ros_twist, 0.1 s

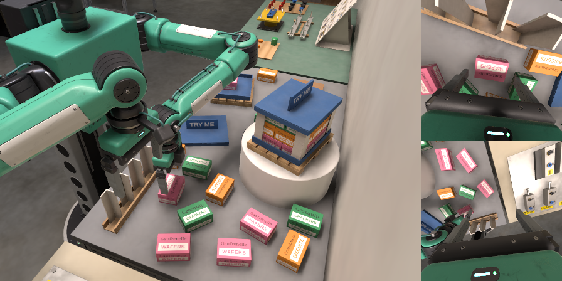R 501 -298 321, 0 0 -100, -1 -100 0, 110. L 424 -106 81, 0 1 -100, -25 97 1, 106. Base. Camera 832 -608 778, -36 66 -66, 88 48 0

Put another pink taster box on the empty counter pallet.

right_twist: {linear: {x: -0.007, y: 0.001, z: 0.010}, angular: {x: 0.00, y: 0.00, z: 0.00}}
right_gripper: {position: 0.110}
left_twist: {linear: {x: 0.008, y: 0.012, z: -0.004}, angular: {x: 0.00, y: 0.00, z: 0.00}}
left_gripper: {position: 0.106}
cmd_vel: {linear: {x: 0.000, y: 0.000}, angular: {z: 0.00}}
